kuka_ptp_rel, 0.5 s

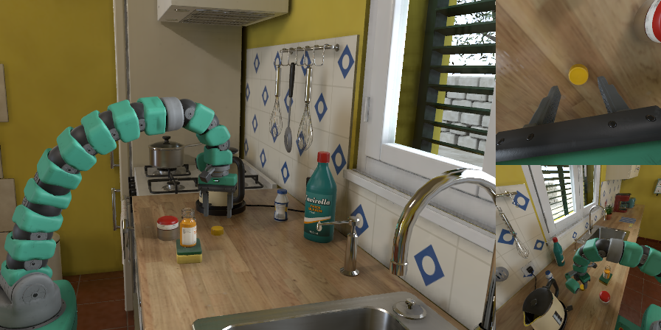R joints -25 8 13 15 -24 31 -53, 561 52 66, 0 -1 -100, -91 41 -1, 60. Torso joints 132. Camera 291 -1172 496, 28 94 -22, 96 -28 3

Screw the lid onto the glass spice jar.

PTP_REL {A1 1.65, A2 0.05, A3 0.38, A4 2.12, A5 -0.66, A6 -2.67, A7 1.59}
